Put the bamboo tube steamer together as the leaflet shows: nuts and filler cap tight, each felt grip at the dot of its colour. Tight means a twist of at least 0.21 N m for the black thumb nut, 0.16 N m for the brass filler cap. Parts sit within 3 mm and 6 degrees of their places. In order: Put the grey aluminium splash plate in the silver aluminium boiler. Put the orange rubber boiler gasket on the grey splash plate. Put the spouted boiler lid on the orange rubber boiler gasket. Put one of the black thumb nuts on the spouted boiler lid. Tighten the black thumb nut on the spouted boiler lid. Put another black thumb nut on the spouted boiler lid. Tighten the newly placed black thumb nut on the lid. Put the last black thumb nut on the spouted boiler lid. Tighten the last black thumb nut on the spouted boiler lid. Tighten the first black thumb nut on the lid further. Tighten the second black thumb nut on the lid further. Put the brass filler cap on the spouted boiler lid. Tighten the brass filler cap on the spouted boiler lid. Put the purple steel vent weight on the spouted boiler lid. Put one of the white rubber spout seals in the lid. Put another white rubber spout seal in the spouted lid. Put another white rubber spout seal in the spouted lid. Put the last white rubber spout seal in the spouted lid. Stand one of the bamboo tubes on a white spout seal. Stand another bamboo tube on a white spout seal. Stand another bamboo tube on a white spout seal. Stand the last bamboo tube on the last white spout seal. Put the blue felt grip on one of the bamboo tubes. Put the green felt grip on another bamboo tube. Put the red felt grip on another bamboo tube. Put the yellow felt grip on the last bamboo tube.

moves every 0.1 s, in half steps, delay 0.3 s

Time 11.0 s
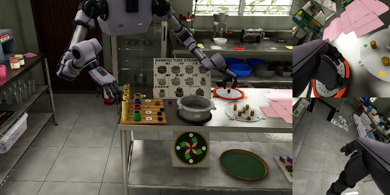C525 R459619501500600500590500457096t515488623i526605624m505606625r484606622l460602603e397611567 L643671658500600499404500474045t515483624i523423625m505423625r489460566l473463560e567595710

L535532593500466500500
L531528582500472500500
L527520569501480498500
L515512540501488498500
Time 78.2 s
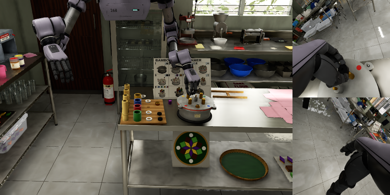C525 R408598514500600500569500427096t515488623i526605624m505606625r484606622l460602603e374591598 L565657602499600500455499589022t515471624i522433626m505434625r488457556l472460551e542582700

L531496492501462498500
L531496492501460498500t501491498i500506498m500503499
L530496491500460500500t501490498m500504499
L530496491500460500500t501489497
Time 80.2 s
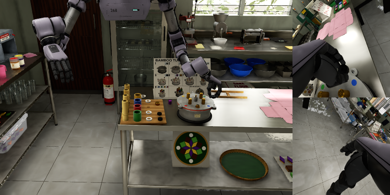C525 R408598514500600500569500427096t515488623i526605624m505606625r484606622l460602603e374591598 L601661594500600500407500463023t515472624i522433625m505434625r488457556l472460551e551600661

Lt501491498m500504499
L502500501501500498500t500493498i500505499m500503499
Lt501492498
Lt501491498m500504498
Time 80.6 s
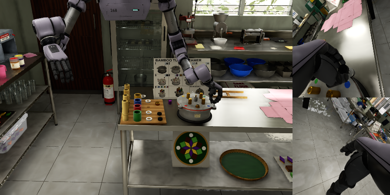C525 R408598514500600500569500427096t515488623i526605624m505606625r484606622l460602603e374591598 L602667594499600500412499452023t515471624i522433625m505434625r488457556l472460551e550601657

hold
L501500498
L503500499
L503504499
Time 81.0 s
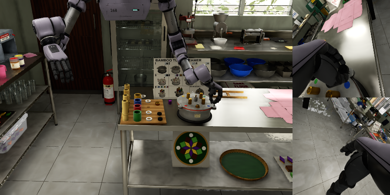C525 R408598514500600500569500427096t515488623i526605624m505606625r484606622l460602603e374591598 L602667594500600500412500452023t515472624i522433625m505434625r488457556l472460551e550601657

L503508499
L501510498
L500510500
L497510501
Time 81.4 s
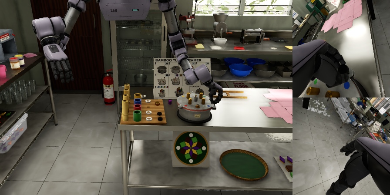C525 R408598514500600500569500427096t515488623i526605624m505606625r484606622l460602603e374591598 L602668594500600500412500452023t515472624i522433625m505434625r488457556l472460551e550601656

L498510499
L500510500
L500510500
hold
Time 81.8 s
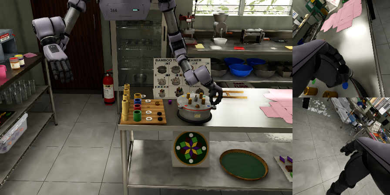C525 R408598514500600500569500427096t515488623i526605624m505606625r484606622l460602603e374591598 L602670594500600500412500452023t515472624i522433625m505434625r488457556l472460551e549601655

hold
L499500502t501488497i500506498m500504499
hold
hold
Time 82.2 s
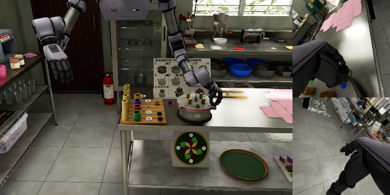C525 R408598514500600500569500427096t515488623i526605624m505606625r484606622l460602603e374591598 L602671594500600500412500452023t515472624i522433625m505434624r488457556l472460551e549601655

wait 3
L501502503500502500500t500491497i500505499m500503499
L501504503500512500500
L502504501500548500500t500490497
L502504501500586500500t500487497i500507499m500504499
L499504502500606500500t502483495i500508498m500506498
L499502502500614500500t502481495i499509498m500507498
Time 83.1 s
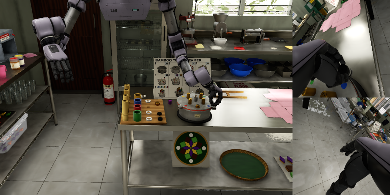C525 R408598514500600500569500427096t515488623i526605624m505606625r484606622l460602603e374591598 L602671594500600500411500455023t515472624i522433625m505434624r488457556l472460551e549601656

L499502502499614502500t502482495i500508498
L500502500499610502500t502483495m500506498
L500502500499604502500t502485496i500507498
L500502500497598501500t501486496m500505498
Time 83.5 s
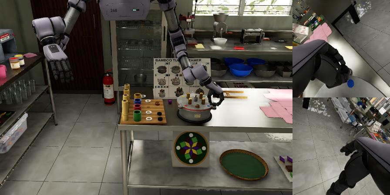C525 R408598514500600500569500427096t515488623i526605624m505606625r484606622l460602603e374591598 L602671594500600501403500523022t514472624i522434625m505435624r488457556l472460551e553595672

L500502500497590501500m500505499
L500502500497578501500t501487497i500506499m500504499
L500502500499572502500
L500502500500568500500
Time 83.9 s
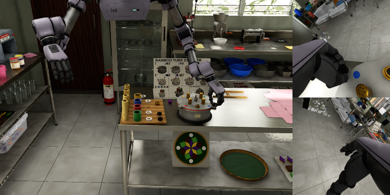C525 R408599514500600500569500427096t515488623i526605624m505606625r484606622l460602603e374591598 L602672594500600501444499583022t515472624i522434625m505435624r488457556l472460551e565585682

L500504500502568501500
L500504500502568501500t501488497i500505499
L500502500502570501500m500503499
L500502500501584503500t501489497
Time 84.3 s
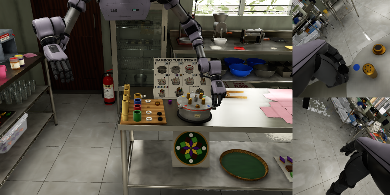C525 R408598514500600500569500427096t515488623i526605624m505606625r484606622l460602603e374591598 L603672594501600500494500600022t515472624i522434625m505435624r488457556l472460551e577577680

L498502499501596503500
L499500497499606502500
L498502499499610502500t500488497i500506498m500504499
L498502499501614503500
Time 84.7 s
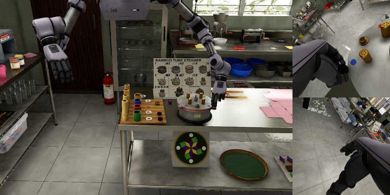C525 R408598514500600500569500427096t515488623i526605624m505606625r484606622l460602603e374591598 L603672594501600501544498590022t515471624i522434625m505434624r488457556l472460551e586573671

L496500498502614501500
L496500498503614499500t501487497i500507499m500505499
L496502498503614499500
L496502498504612500500
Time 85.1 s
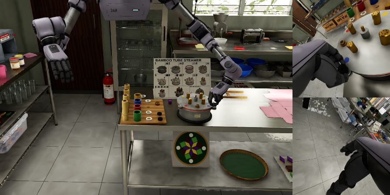C525 R408598514500600500569500427096t515488623i526605624m505606625r484606622l460602603e374591598 L603672594501600499597499524022t515471624i522434625m505434625r488457556l472460551e583583647

L496500498504610500500t501488497m500504499
L496500498503576499500t500490497i500505498m500503499
L496502500503536499500t500491498i500504499m500502499
Lt499492498
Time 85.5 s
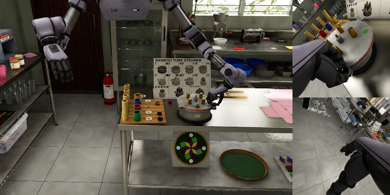C525 R408598514500600500569500427096t515488623i526605624m505606625r484606622l460602603e374591598 L603672594500600499585499447022t515472624i522434626m505435625r488457556l472460551e573590631

hold
Li500503499
L496502500500498500500t500497499i500501500m500501500
L496502500499496502500t501500500i500499500m500499500
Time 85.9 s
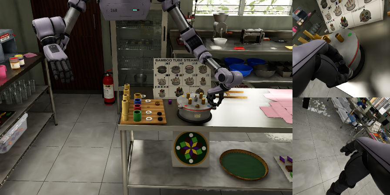C525 R408598514500600500569500427096t515488623i526605624m505606625r484606622l460602603e374591598 L603672594501600500569499427023t515472624i522434625m505434625r488457556l472460551e570591629

L496502500499494502500t500501500
L496502498500492500500i500499500
L497502501500462500500t499500500i500499500m500498500
L499502502500422500500t500501500i500497500m500497500
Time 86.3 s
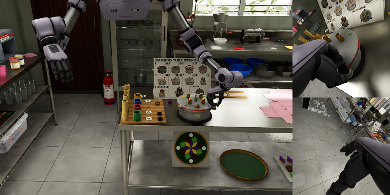C525 R408598514500600500569500427096t515488623i526605624m505606625r484606622l460602603e374591598 L603672594500600500570499428025t515473624i522433626m505434625r488457556l472460551e571591629

L504500505500400500500t500505500i501494500m500494500r500501502l500501502
L503500504500392500500t500507500i501494500m500494501r500501505l500501504
L502500501499390502500t500505500r500501505l500501505
L500498500497388501500t500502500r500501505l500501505
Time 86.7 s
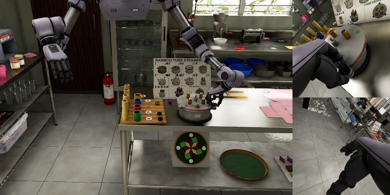C525 R408598514500600500569500427096t515488623i526605624m505606625r484606622l460602603e374591598 L602672594501600500591499459030t515476624i522431626m505431625r488457556l472460551e577588635

L502498501497390501500m500499500r500501505l500501504
L500498500497392501500t500499500r500501504l500501503
L500498500497392501500r500501503l500501502
L499500502497396501500
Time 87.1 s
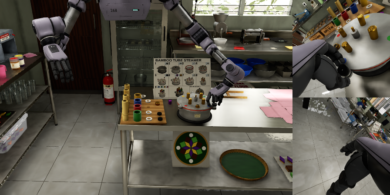C525 R408598514500600500569500427096t515488623i526605624m505606625r484606622l460602603e374591598 L602672594501600501594498535040t515481624i523426626m505426626r489459562l473462556e585580655

L499500502497408501500l500500501
L498500499496420498500
L499500497496430498500
L498500499498432499500
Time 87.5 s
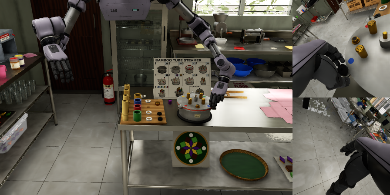C525 R408598514500600500569500427096t515488623i526605624m505606625r484606622l460602603e374591598 L603672594500600502544498590040t515481624i523426626m505426626r489460566l473463559e586573671

L498498499498432499500
L498498499496432498500
L497500496496432498500
L499500497499424497500
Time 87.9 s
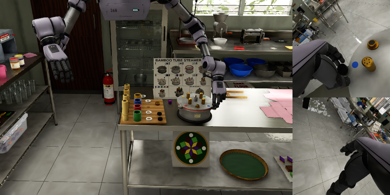C525 R408598514500600500569500427096t515488623i526605624m505606625r484606622l460602603e374591598 L603672594499600502501498600040t515481624i523426626m505426626r489460566l473462559e579576678

L498500499499418497500
L498500499499410497500
L501500498499398497500
L502500496499392497500
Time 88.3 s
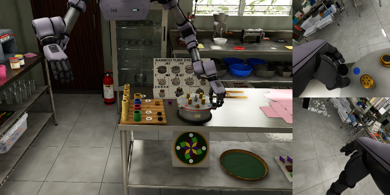C525 R408598514500600500569500427096t515488623i526605624m505606625r484606622l460602603e374591598 L602672594499600501451498587040t515481624i523426626m505426626r489460566l473462559e567584682

L502500496501390498500
L499498497501392498500
L499498497503392499500
L500498500503390499500
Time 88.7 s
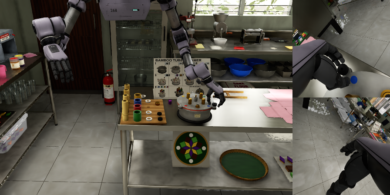C525 R408598514500600500569500427096t515488623i526605624m505606625r484606622l460602603e374591598 L602672594499600500407499536040t515481624i523426626m505426626r489460566l473462559e555593675

L500498500503392499500
L500498500503390499500
L499498497503392499500
L501498498502392501500
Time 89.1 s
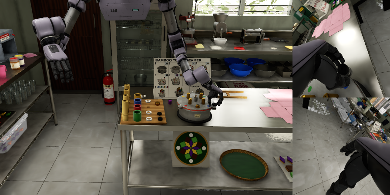C525 R408598514500600500569500427096t515488623i526605624m505606625r484606622l460602603e374591598 L602672594499600499408499460040t515481624i523426626m505426626r489460566l473462559e549601658

L501498498502394501500
L502496501504422502500
L500496500504464502500
hold
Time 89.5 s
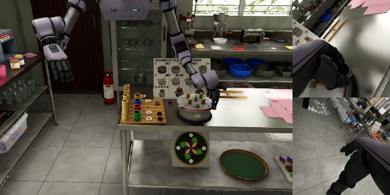C525 R408598514500600500569500427096t515488623i526605624m505606625r484606622l460602603e374591598 L602672594500600498472498404040t515481624i523426626m505426626r489460566l473462559e556599635

L500500500
Lt500499500i500501500m500501500
Lt500496500i500505500m500505500
L502500501500504500500t500495500i499506500m500506500
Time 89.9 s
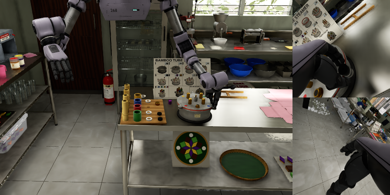C525 R408598514500600500569500427096t515488623i526605624m505606625r484606622l460602603e374591598 L602672594500600500497500400040t515481624i523426626m505426626r489460566l473462559e558598632

L502500501500506500500t500495500i499506500m500506500
L499500502500508500500t500496500i499505500m500505500
L497502501500534500500t500496500
L498502499498574499500t500498499m500502499
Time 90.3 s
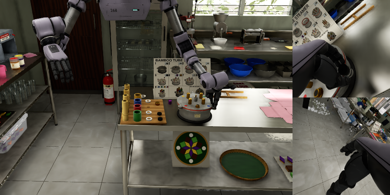C525 R408598514500600500569500427096t515488623i526605624m505606625r484606622l460602603e374591598 L603672594500600500496500400031t515477624i522431626m505431626r489460566l473462559e558598632

L497502501498600499500t501491498i500505498m500504498r500500498l500500498
L497500501500610500500t501485496i499509497m500507497r500500497
L500500500501610498500m500506498l500500497
L501498498499608497500t500486496i499510497r500500497
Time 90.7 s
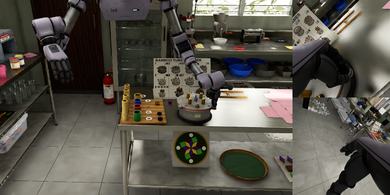C525 R408598514500600500569500427096t515488623i526605624m505606625r484606622l460602603e374591598 L602672594499600500471499404025t515474624i522433626m505434625r489460566l473462559e555600637

L501498498498608499500i499510498r500500497l500500498
L501498498497610501500t501488497l500500498
L500498496497610501500r500500497l500500498
L500498496497608501500t502490498i499508498m500504499l500500498
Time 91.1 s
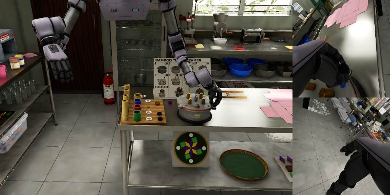C525 R408598514500600500569500427096t515488623i526605624m505606625r484606622l460602603e374591598 L602672594499600501408500461022t515472624i522433625m505436624r489460562l473462556e549601660

L497498496497608501500t502491498i499507498m500503499r500499497l500499498
L496500498497608501500t502492498l500499498
L496500498497600501500t501493498i500506498m500502499l500499498
L496498498497590501500t502494499r500499499
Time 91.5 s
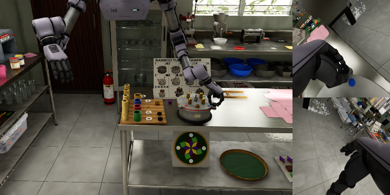C525 R408599514500600500569500427096t515488623i526605624m505606625r484606622l460602603e374591598 L603672594500600502404499529022t514472624i522434626m505436625r489460559l473462554e554595673

L496500498499580502500l500499499
L496500498499574502500t502492498i499508498m500504499r500499499
L496500498499568502500t502491498r500499499l500499499
L496500498501566503500
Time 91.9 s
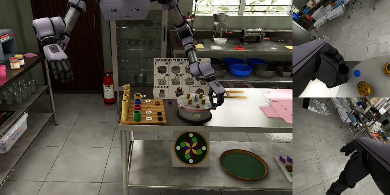C525 R408599514500600500569500427096t515488623i526605624m505606625r484606622l460602603e374591598 L603672594501600501454499589023t514472624i522433625m505435625r488459557l473461552e568583682

L496500498501568503500t502492498i499506498m500503499
L496500500501568503500t502494499i500505499m500502500
L496500500501568503500m500501500r500500501l500500501
L496500500501578503500
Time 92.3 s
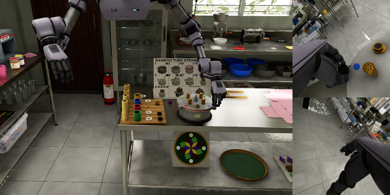C525 R408598514500600500569500427096t515488623i526605624m505606625r484606622l460602603e374591598 L603672594501600501502499600023t514473624i522434625m505436625r488457556l472460551e580575677

L496500500501594503500
L496500500499606502500
L496500500499608502500
L497500501502610501500
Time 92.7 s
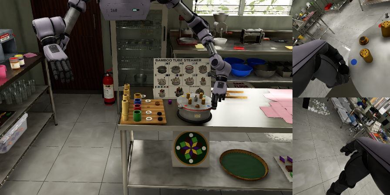C525 R408598514500600500569500427096t515488623i526605624m505606625r484606622l460602603e374591598 L603672594501600501545499589024t515474624i522434625m505436625r488457556l472460551e586573670

L499500502503608499500t501491498m500502499
L499502502503610499500
L499502502504608497500t500492498
L500502500504610497500
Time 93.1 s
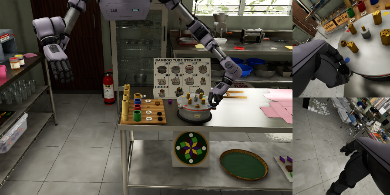C525 R408598514500600500569500427096t515488623i526605624m505606625r484606622l460602603e374591598 L603672594500600499594500534024t516474624i522435625m505436625r488457557l472460552e584581652

L499502502504608497500
L500500500504584497500
L500500500504538497500t500491498r500500499l500500499
L500500500502510496500t500490498i500505499
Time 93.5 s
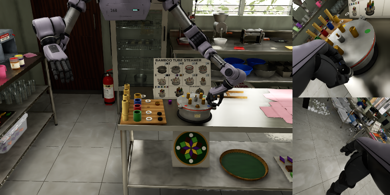C525 R408598514500600500569500427096t515488623i526605624m505606625r484606622l460602603e374591598 L602672594499600498586500448024t516474624i522434625m505436625r488457557l472460552e573590630

hold
Lt500494499i500504499m500501500
Lr500500501l500500501
L500502500500498500500t500497499i500502499m500501500
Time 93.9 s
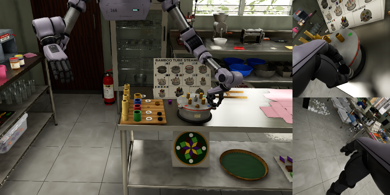C525 R408598514500600500569500427096t515488623i526605624m505606625r484606622l460602603e374591598 L602672594499600500569500427023t516474624i522434625m505436625r488457556l472460551e570591628

L502502501500496500500t500499500i500500501m500500499r500500499l500500499
L502502501500496500500t500501500i500499500m500499500r500500499l500500499
L502502501500494500500m500499500
L500502500500468500500t500501500i500499499m500499500
L500500500500430500500t500502500i500498500m500498500
